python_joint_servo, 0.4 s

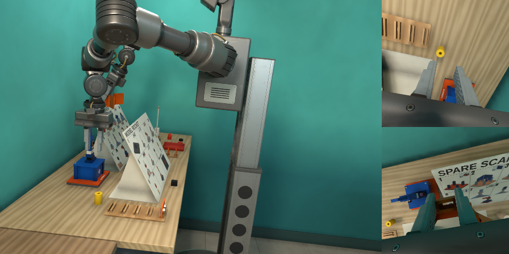R joints 112 2 -110 106 -71 -8 13, 540 -27 342, 42 0 -91, 1 -100 0, 29. L joints 108 47 -128 117 -62 0 66, 454 344 229, 0 0 -100, 100 0 0, 28. Torso joints 850. Base. Camera 120 1257 546, 2 -97 -23, -99 -4 10
right.servo_j([1.961, 0.035, -1.923, 1.852, -1.239, -0.137, 0.225])
right.gripper.move(0.029)
left.servo_j([1.886, 0.815, -2.241, 2.035, -1.085, 0.005, 1.147])
left.gripper.move(0.028)
torso.move(0.850)
base.move(0.000, 0.000, 0.000)

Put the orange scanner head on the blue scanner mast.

right.servo_j([1.939, -0.151, -1.923, 1.607, -1.226, -0.078, 0.179])
right.gripper.move(0.001)
left.servo_j([1.884, 0.814, -2.241, 2.034, -1.084, 0.004, 1.147])
